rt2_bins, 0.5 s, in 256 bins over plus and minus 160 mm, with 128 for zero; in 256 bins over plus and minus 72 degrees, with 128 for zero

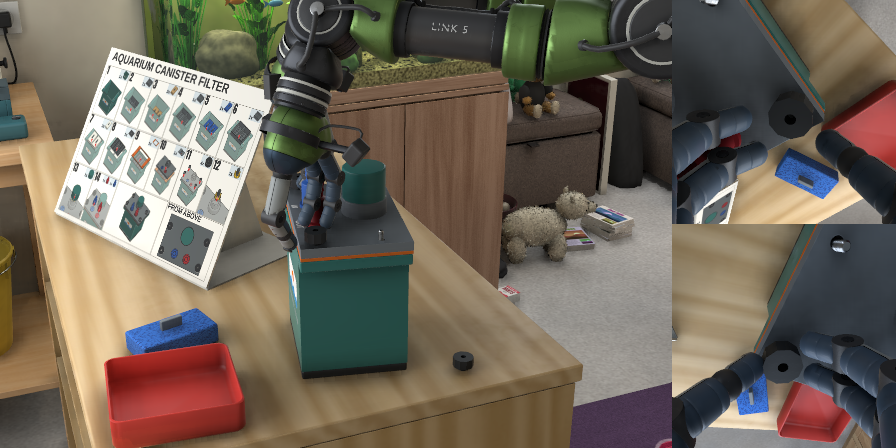R 716 -88 210, -2 15 -99, -63 76 13, 23, tips 0 -21 145, 12 19 146, -12 20 147. L 707 74 207, -3 -17 -98, 55 82 -16, 35, tips 0 29 145, 12 -28 146, -12 -17 144. Base. Camera 667 1128 672, 0 -92 -40, -100 0 -2

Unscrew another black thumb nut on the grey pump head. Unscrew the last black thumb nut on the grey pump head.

0 128 128 128 128 128 128 168 128 123 129 128 132 129 128 132 128 128 128 128 128 128 128 152 128 125 128 128 129 128 128 119 128 128 128 128
